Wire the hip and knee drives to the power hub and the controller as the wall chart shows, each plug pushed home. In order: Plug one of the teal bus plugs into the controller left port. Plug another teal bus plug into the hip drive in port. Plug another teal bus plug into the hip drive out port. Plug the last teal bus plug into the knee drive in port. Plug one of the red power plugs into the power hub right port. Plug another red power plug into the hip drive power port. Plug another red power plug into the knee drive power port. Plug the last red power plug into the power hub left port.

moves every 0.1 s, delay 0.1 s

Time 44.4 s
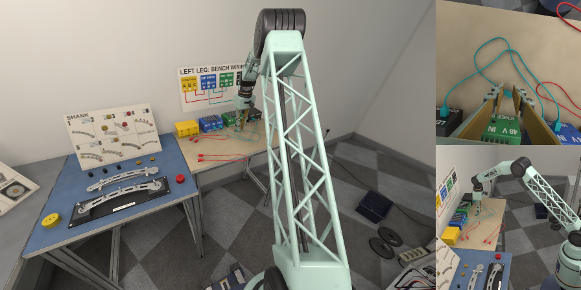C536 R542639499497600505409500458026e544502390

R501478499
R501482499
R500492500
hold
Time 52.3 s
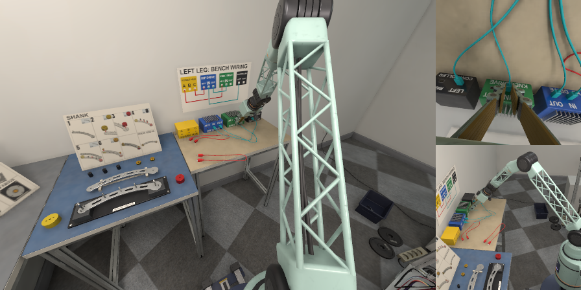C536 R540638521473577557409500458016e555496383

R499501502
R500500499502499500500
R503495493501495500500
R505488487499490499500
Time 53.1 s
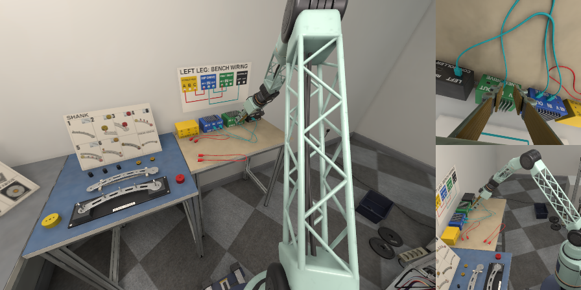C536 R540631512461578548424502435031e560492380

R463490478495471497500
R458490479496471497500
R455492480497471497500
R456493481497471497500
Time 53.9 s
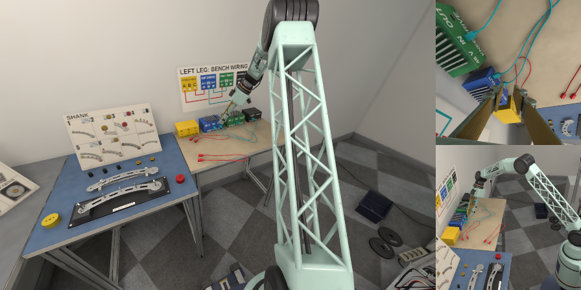C536 R509624496449586507489501401031e548497385

R458499482499471497500
R458501482500471496500
R459501482500471496500
R459503482501471497500
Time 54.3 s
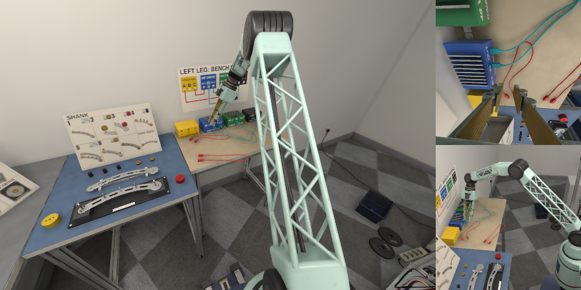C536 R492623488456589487530501405031e536503390

R460505483501471497500
R461507482501471497500
R467513484501473497500
R474519486502475497500
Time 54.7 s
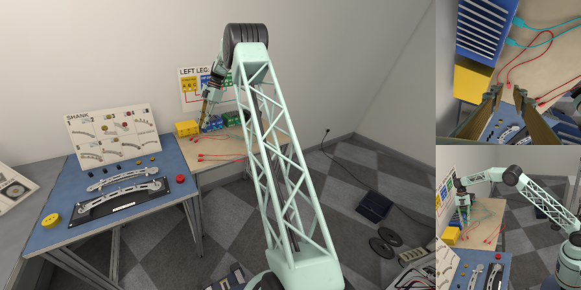C536 R476624481469591474566501425031e521510393

R485520490502482499500
R492518493501488499500
R499511497
R499504499500498500500
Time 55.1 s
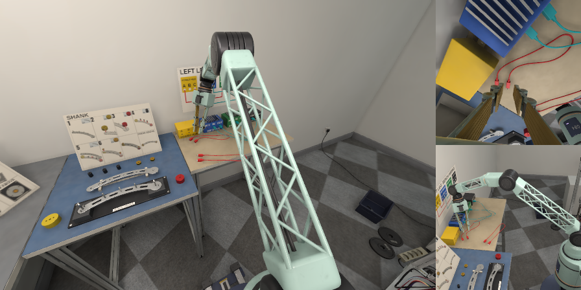C536 R468633477480593468585500447031e512515395

hold
hold
R498508497
R496517494
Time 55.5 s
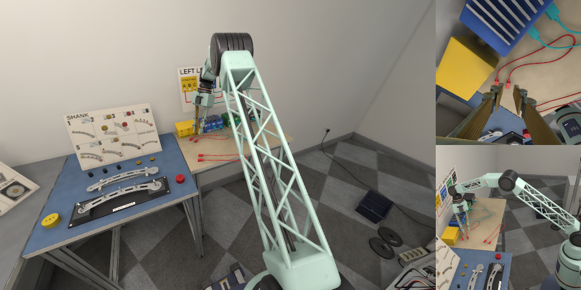C536 R468633477480593468585500448031e511516395

R494525492
R494525492
R495521493500499500500
R496515495
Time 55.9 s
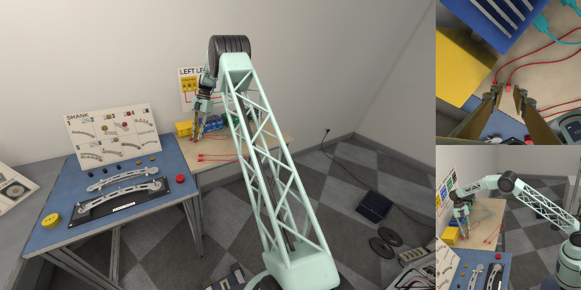C536 R466643473480593468585500448031e510517396

R498508497
hold
hold
R500499500500500500469
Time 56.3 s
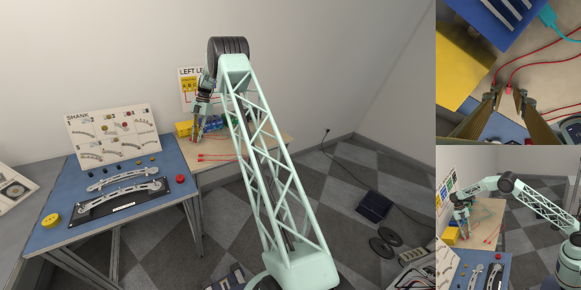C536 R465646472481593468586500448031e509518396

R500500500
hold
hold
hold
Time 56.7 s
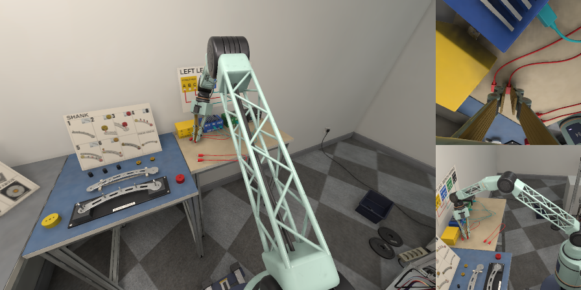C536 R465646472481593468586500448013e509518396

hold
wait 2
R500491500500505500500
R500481500500510500500
R501472500501518500500
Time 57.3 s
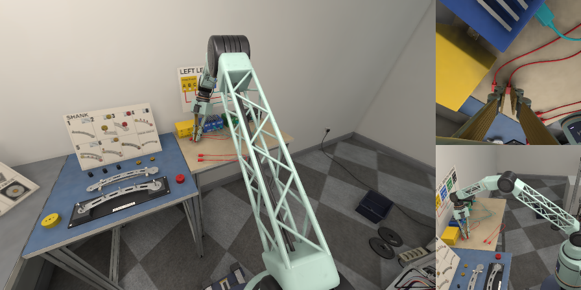C536 R465644472479593468583499444013e509517395

R501473500500523501500
R502477500500527501500
R502485500500529501500
R503492500500530501500
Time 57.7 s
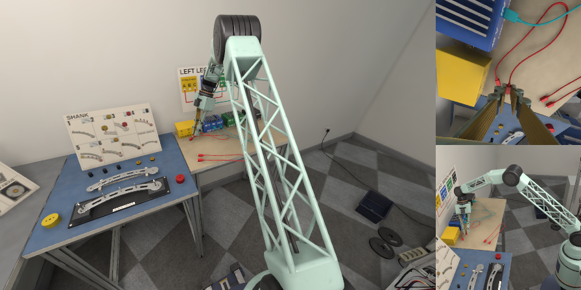C536 R465634472471593476564500423013e514506389

R504496500500530501500
R503499500500530500500
R503500500500530500500
R503500500501530500500
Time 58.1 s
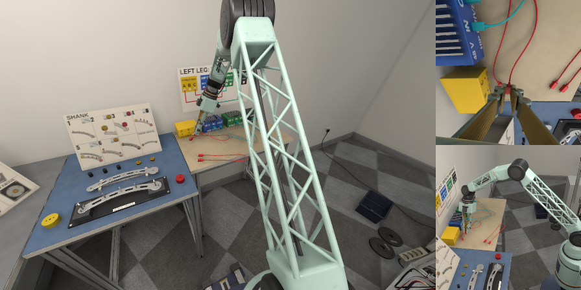C536 R466633472462592492520499402013e519495381

R504500500501530500500
R504501499501530499500
R504501499500530499500
R503501499500530499500
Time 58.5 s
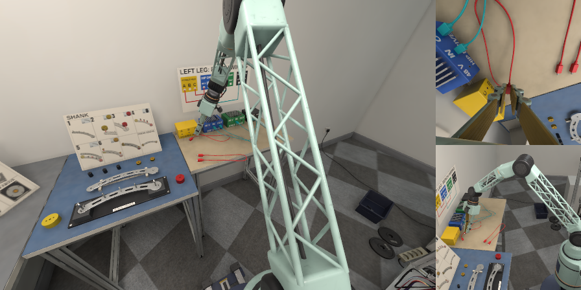C536 R468633472461592509477500403013e521487373

R503501500500530499500
R502502501500530499500
R501502503501529499500
R500503505501526499500
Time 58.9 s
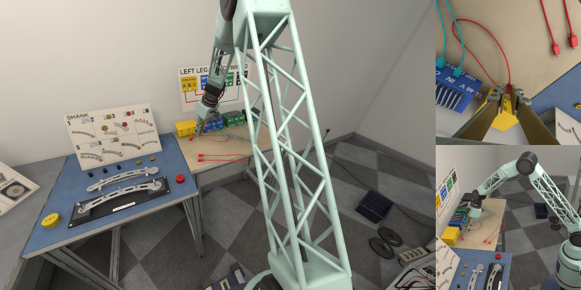C536 R469634473468592524438499421013e519481366

R498505506500524499500
R497506510500521499500
R494507513500518499500
R493508516501515499500
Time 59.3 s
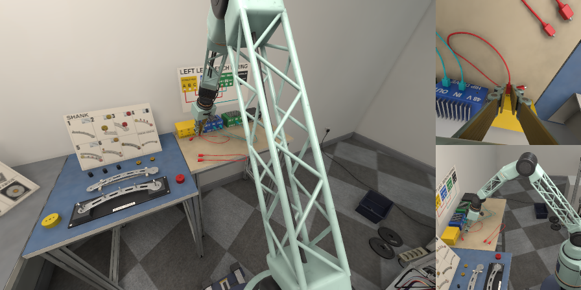C536 R468636476477592533416499446013e514480363

R494508515501511499500
R495507511501506499500
R497502505501503500500
hold
